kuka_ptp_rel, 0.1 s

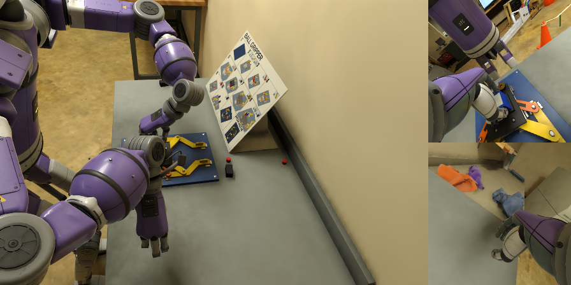R joints 72 72 -74 130 47 -113 144, 341 -361 929, 0 0 -100, 2 -100 0, 28, tips 15 25 124, 24 68 125, 6 69 125, -10 40 66. L joints 104 12 -108 86 -59 83 66, 349 -14 911, 1 -1 -100, 100 -1 1, 21, tips 15 -22 124, 15 -71 125, 6 -45 63, -10 -43 56. Torso joints 476. Base. Camera 343 -684 1575, 21 68 -70, 97 -20 10

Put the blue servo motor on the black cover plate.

L: PTP_REL {A1 -0.20, A2 0.00, A3 -0.10, A4 -0.10, A5 -0.16, A6 -0.12, A7 -0.11}
L: GRIP(5.8)
